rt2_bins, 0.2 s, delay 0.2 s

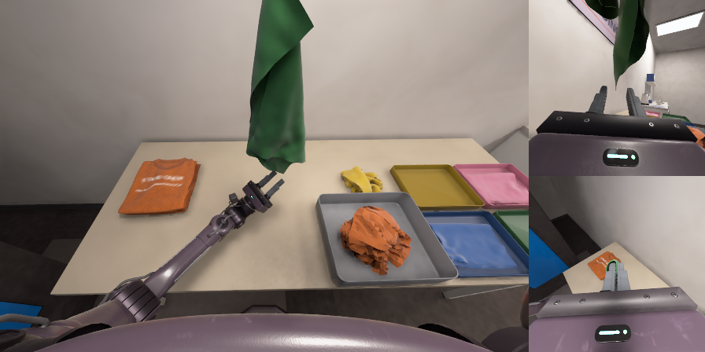R 545 -31 747, 49 72 -50, 83 -56 0, 2. L 551 -44 245, 47 -73 50, -84 -55 0, 35. Base. Head 0 50. Camera 133 -1 762, 64 0 -77, 0 -100 0

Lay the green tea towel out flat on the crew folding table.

0 128 128 128 128 128 128 248 132 123 133 128 128 128 150 128 128 128 128 128
